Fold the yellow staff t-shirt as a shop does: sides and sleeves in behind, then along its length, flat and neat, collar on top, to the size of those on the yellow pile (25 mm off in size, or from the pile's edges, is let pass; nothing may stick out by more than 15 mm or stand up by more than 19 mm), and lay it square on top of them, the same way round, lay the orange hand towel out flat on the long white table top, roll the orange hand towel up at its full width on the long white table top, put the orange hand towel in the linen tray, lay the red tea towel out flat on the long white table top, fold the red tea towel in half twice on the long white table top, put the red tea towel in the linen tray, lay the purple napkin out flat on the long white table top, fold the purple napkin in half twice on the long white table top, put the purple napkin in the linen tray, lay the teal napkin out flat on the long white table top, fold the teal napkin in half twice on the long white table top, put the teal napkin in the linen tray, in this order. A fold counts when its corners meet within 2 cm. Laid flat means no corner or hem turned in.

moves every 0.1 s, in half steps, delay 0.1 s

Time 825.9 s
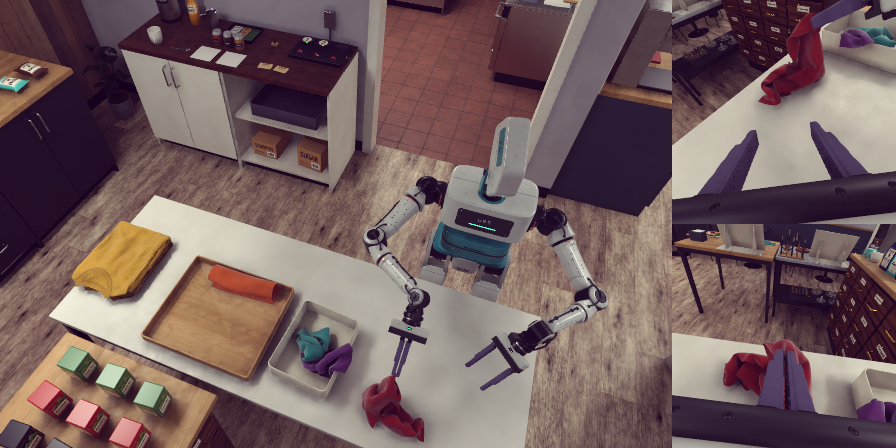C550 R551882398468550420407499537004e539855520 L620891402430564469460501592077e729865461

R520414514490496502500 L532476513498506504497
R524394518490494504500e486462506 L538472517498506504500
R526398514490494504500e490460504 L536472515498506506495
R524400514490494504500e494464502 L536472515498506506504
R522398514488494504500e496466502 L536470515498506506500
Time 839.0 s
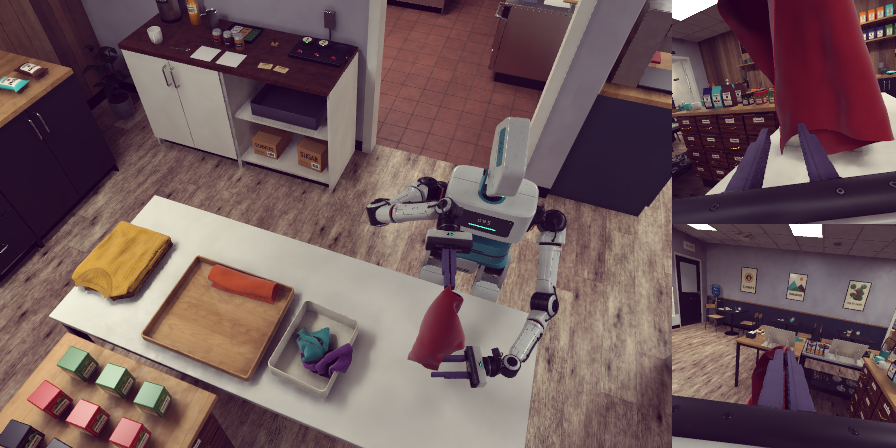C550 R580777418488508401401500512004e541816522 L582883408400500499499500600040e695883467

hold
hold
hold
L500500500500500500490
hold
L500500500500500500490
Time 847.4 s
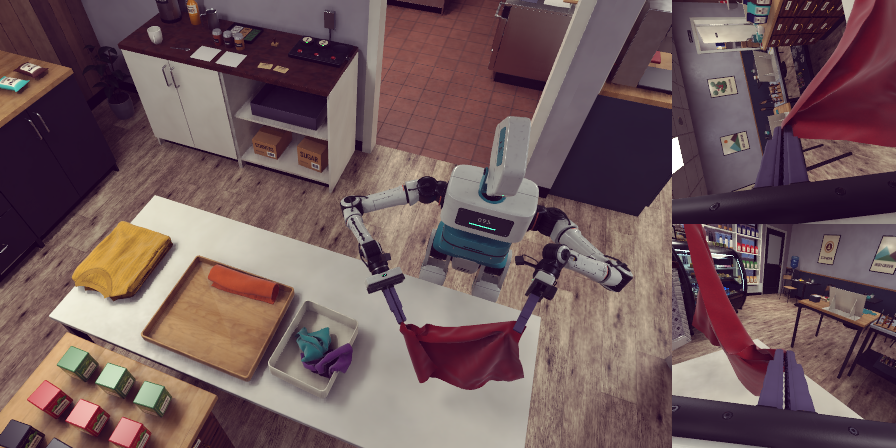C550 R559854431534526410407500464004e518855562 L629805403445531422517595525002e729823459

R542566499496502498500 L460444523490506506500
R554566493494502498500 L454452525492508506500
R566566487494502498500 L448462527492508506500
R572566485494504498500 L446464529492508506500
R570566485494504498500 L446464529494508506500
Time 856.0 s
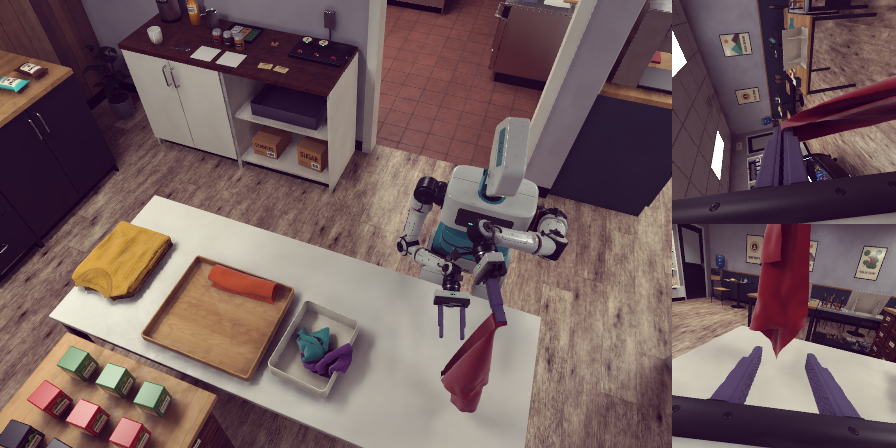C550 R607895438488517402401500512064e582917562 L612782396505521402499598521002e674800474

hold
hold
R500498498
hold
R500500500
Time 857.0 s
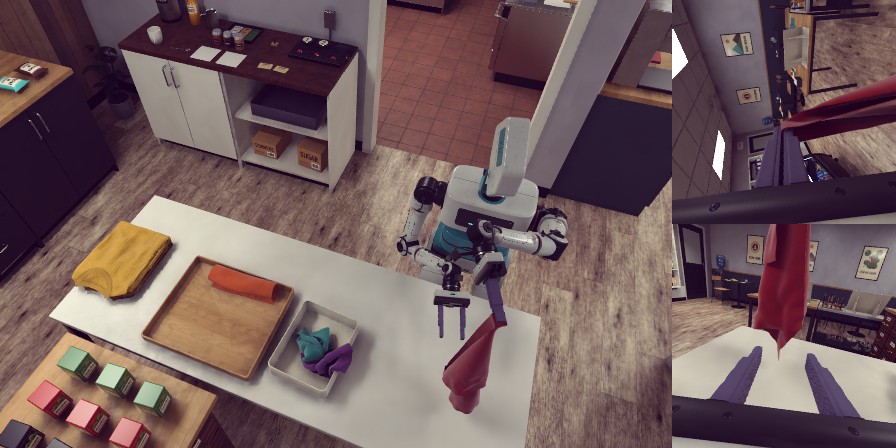C550 R607894438489517402401500512064e582917562 L612782396505520402499598520002e674801474

hold
hold
hold
hold
hold
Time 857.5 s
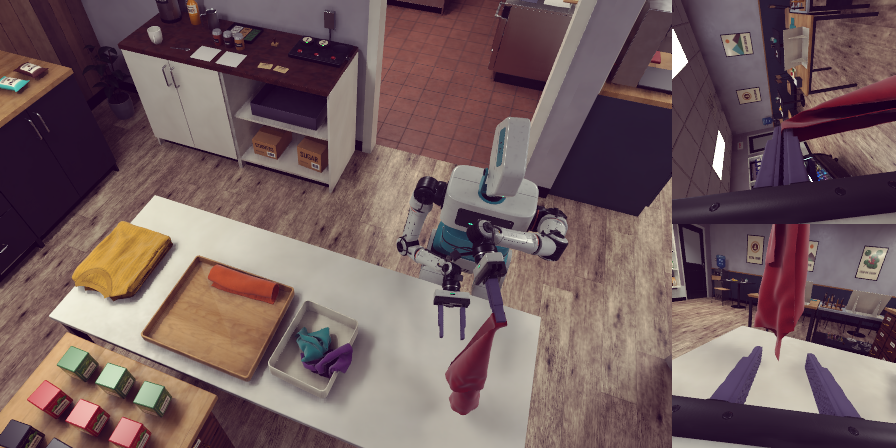C550 R607894438489517402401500512064e582917562 L612782396505520402499598520002e674801474

hold
hold
hold
hold
hold
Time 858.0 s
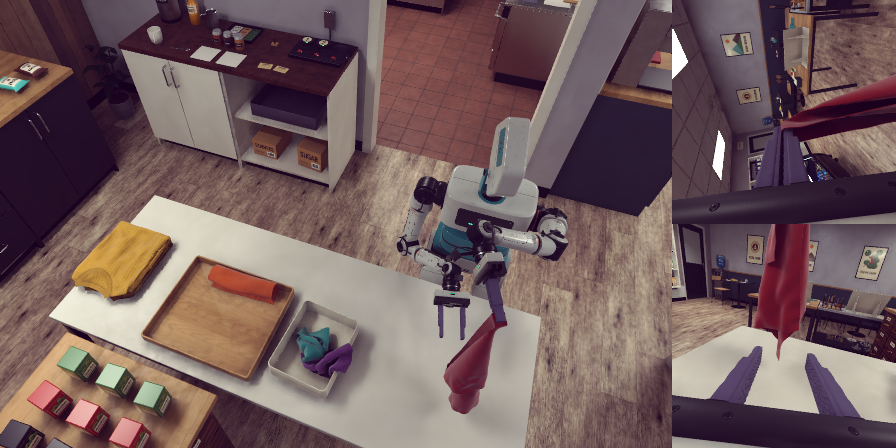C550 R607894438489517402401500512064e582917562 L612782396505520402499598520002e674801474

hold
hold
hold
hold
hold
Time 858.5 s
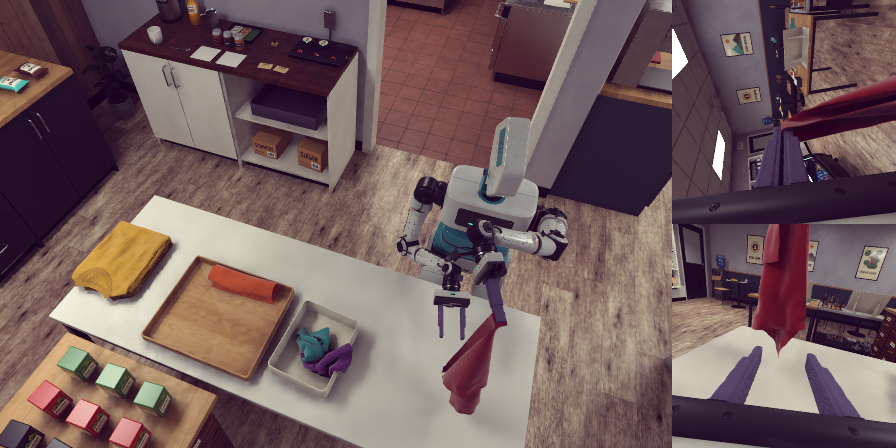C550 R607894438489517402401500512064e582917562 L612782396505520402499598520002e674801474

hold
hold
hold
hold
hold
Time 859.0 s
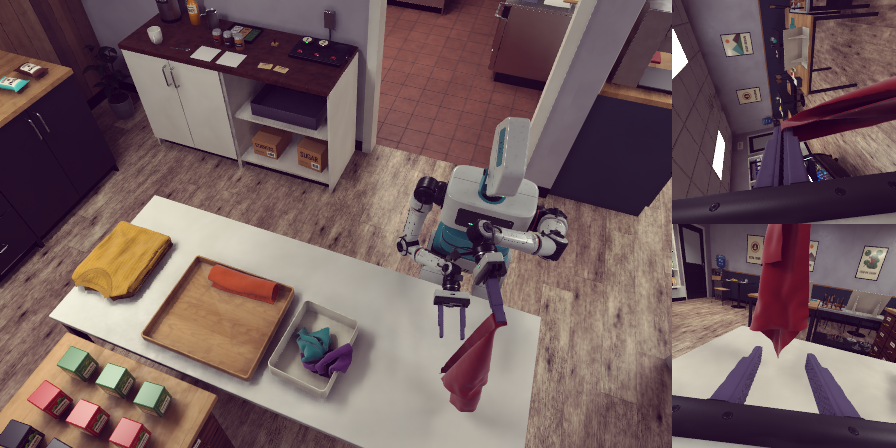C550 R607894438489517402401500512064e582917562 L612782396505520402499598520002e674801474

hold
hold
hold
hold
hold
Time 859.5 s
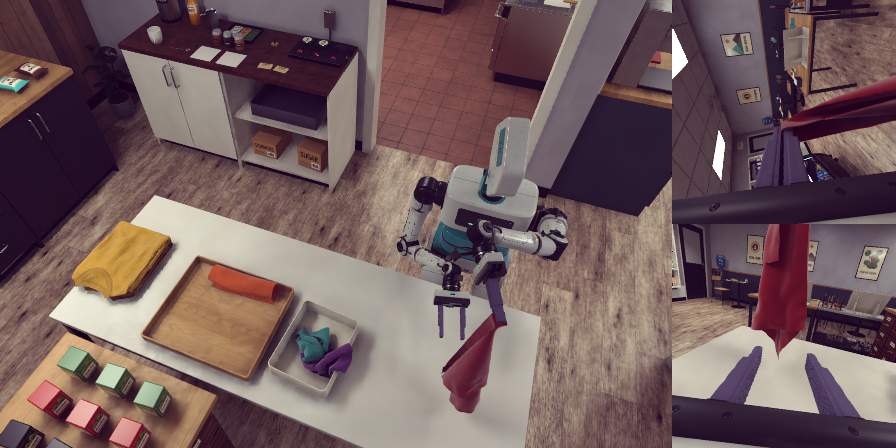C550 R607894438489517402401500512064e582917562 L612782396505520402499598520002e674801474

hold
hold
hold
hold
hold
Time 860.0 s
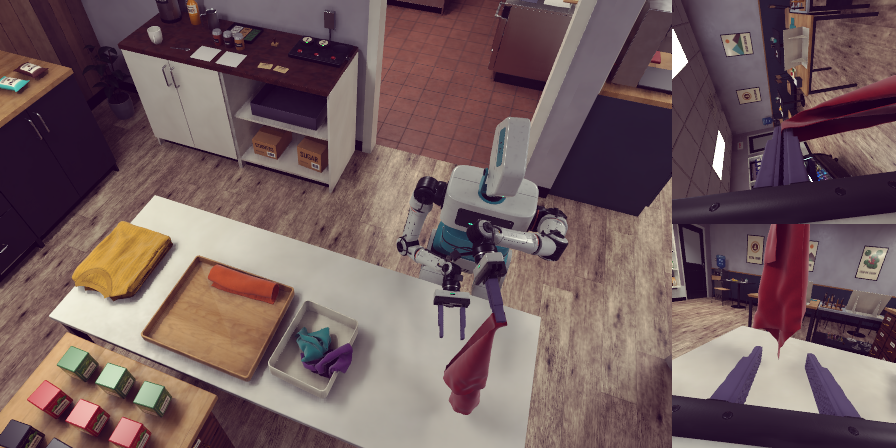C550 R607894438489517402401500512064e582917562 L612782396505520402499598520002e674801474

hold
hold
hold
hold
hold
hold
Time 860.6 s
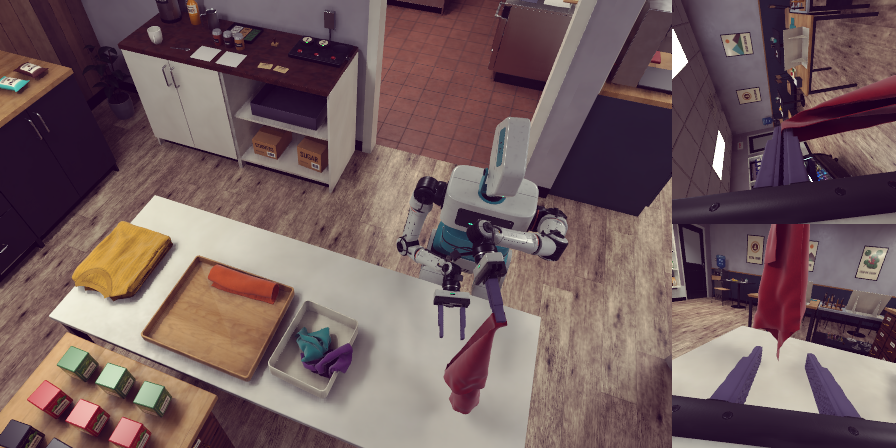C550 R607894438489517402401500512064e582917562 L612782396505520402499598520002e674801474

hold
hold
hold
hold
hold
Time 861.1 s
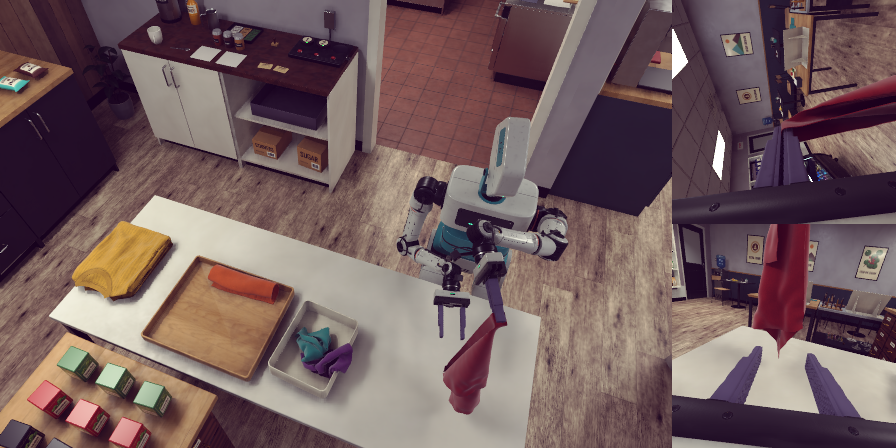C550 R607894438489517402401500512064e582917562 L612782396505520402499598520002e674801474

hold
hold
hold
hold
hold
Re488496494
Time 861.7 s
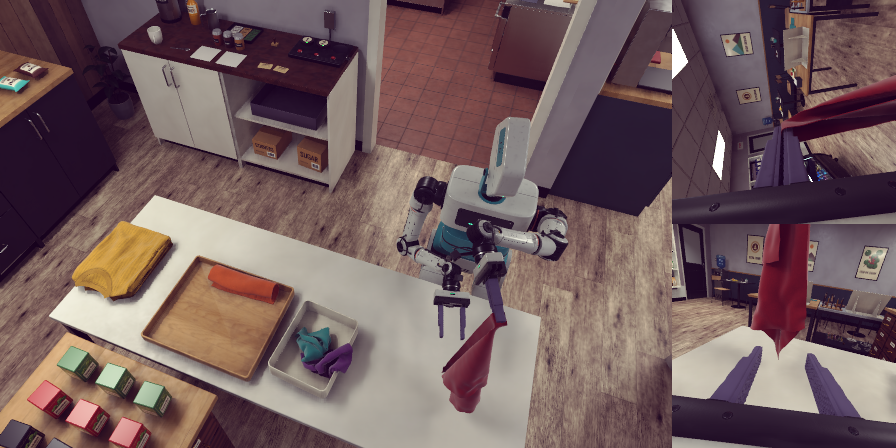C550 R607894438489517402401500512064e582917562 L612782396505520402499598520002e674801474

Re456488479
Re431476463
Re423468457
Re427462455
Re431458453
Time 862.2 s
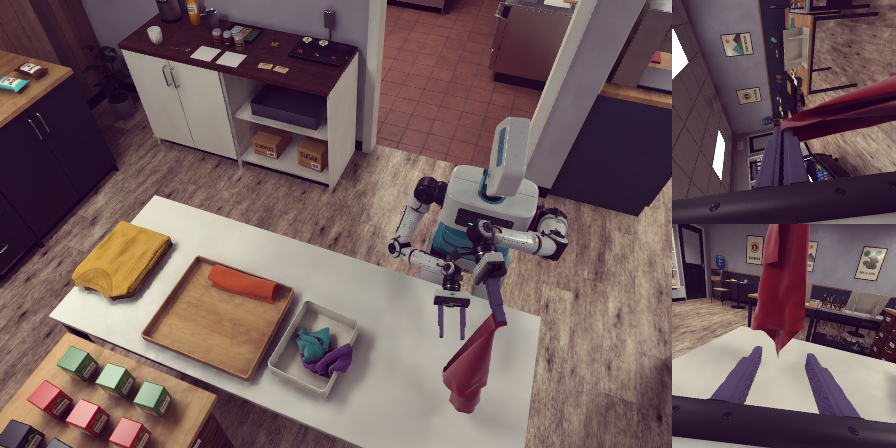C550 R607894438488517402401500512064e565911553 L612782396505520402499598520002e674801473

Re437452451
Re443448451
Re449444451
Re455442451
Re461440451
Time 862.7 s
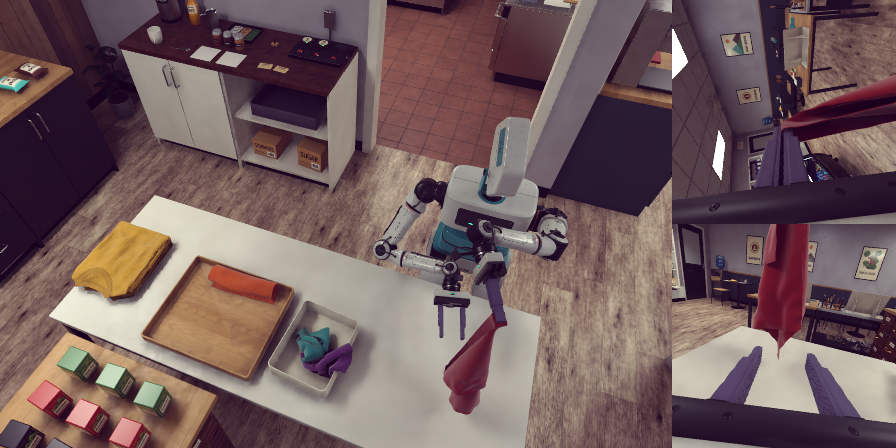C550 R607894438488516402401500512064e550897540 L612782396505520402499598520002e674801473

Re467436453
Re473434452 L500498500
Re483444460
hold
hold
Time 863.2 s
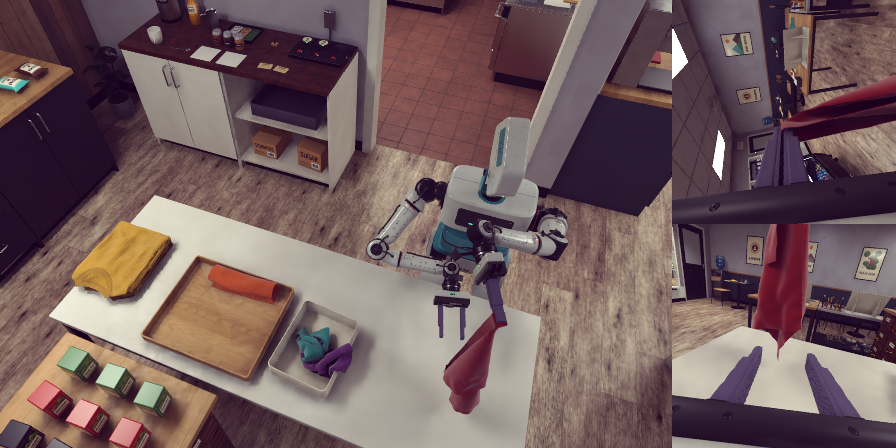C550 R607894438488516402401500512064e544883530 L612782396505520402499598520002e674801474

hold
hold
hold
hold
hold
